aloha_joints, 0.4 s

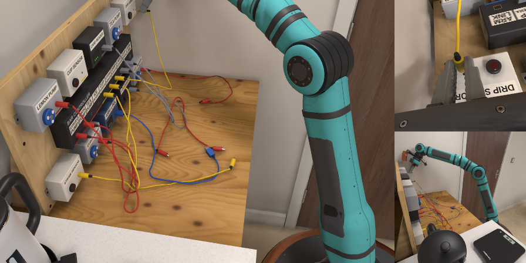R joints 64 20 60 23 76 -44, 517 -745 280, 51 -19 -84, 36 93 0, 12. Camera 555 428 738, -13 -75 -65, -98 18 -1
[1.116, 0.348, 1.051, 0.394, 1.319, -0.766, 0.11]

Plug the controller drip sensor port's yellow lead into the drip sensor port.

[1.112, 0.357, 1.035, 0.393, 1.322, -0.759, 0.00]
